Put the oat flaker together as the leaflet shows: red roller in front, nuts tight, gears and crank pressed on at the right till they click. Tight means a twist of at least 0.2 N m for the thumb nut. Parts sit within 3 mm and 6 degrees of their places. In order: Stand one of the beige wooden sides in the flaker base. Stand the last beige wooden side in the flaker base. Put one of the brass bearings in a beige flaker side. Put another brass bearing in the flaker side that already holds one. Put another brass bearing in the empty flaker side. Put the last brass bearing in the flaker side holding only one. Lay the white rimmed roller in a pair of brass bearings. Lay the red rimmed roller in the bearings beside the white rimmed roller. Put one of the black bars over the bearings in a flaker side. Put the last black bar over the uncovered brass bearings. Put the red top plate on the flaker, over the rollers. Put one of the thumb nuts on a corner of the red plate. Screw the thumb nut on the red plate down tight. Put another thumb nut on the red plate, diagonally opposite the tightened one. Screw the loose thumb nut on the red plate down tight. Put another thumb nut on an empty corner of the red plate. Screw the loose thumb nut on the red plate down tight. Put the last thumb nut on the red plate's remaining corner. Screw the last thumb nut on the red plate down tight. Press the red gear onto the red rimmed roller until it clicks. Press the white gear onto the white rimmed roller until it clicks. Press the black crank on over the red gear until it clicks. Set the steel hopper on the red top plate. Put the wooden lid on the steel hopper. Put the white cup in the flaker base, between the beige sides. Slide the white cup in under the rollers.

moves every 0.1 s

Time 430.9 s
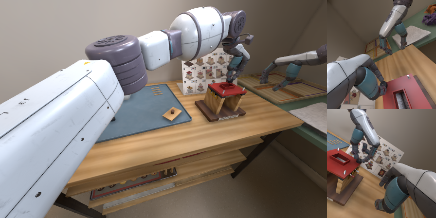C539 R632564378494599510478489597045t522525653i529590655m506591654e673541241 L591562393500600501409500459005t521461653i524425654m509445585e474526321

L500501501499515501500t500497499
L501501500500512500500i500503500
L500501500500506500500
Lt500497500
Li500503499
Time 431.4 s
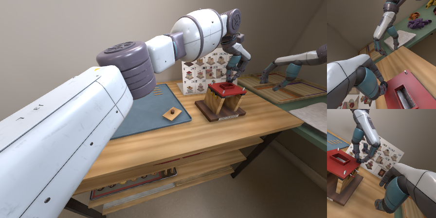C539 R632564378494599510478489597045t522525653i529590655m506591654e673541241 L591562393500600500403500475003t522459652i524426654m509445585e479529320

Lt500497500
L500500500500500500500t500498499i500502499
Lt500502500i500497500m500500503
Lt500507501i499492501m499499504
Lt500508501i499490501m499498505
Lt500508501i499493501m500500503
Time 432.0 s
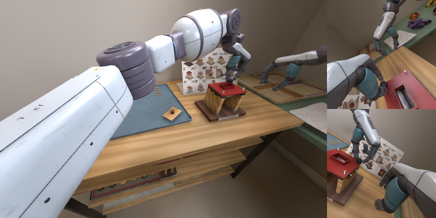C539 R632565378494599510478489597045t522525653i529590655m506591654e673541241 L591562392500600500403500475013t521465653i523419655m508444589e479529320

Lt500504500m500500502
Lt500501500m500501502
hold
hold
Lm500501501
Lm500501501
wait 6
L500500500500494500500
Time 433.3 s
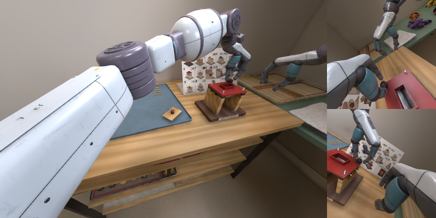C539 R632565378494599510478489597045t522525653i529590655m506591654e673541241 L591562393500600500403500475015t521467653i523417655m508446593e479529320

L500500500500483500500
L500500499500475500500
L499500499500472500500
L500500499501471500500
L500499500501469500500
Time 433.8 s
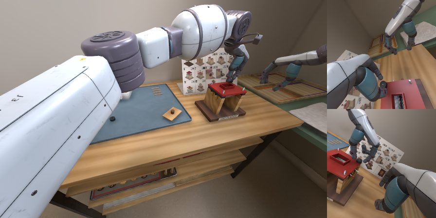C539 R632564378494599510478489597045t522525653i529590655m506591654e673541241 L591562392499600500422500437015t521467653i523417655m508446593e472523321

L500500499500468500500
L500500499500468500500
L501500499501469500500
L501499500501472500500
L501500500501482500500
